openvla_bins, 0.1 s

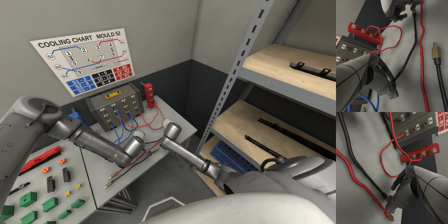R 24 121 827, 37 36 86, -63 -58 51, 7, tips 17 34 122, 18 68 123, 6 47 80, -11 44 71. L -202 205 740, -40 59 71, -16 71 -68, 0, tips 18 -38 122, 19 -60 124, 7 -49 69, -11 -46 61. Base. Camera 715, 0 -69 -73

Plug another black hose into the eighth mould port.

128 132 130 128 126 126 13 128 128 128 128 128 128 129 128 128 128 128 128 128 128 128 128 128 128 0 128 128 128 128 128 128 128 128 128 128 128 128 128 128 128
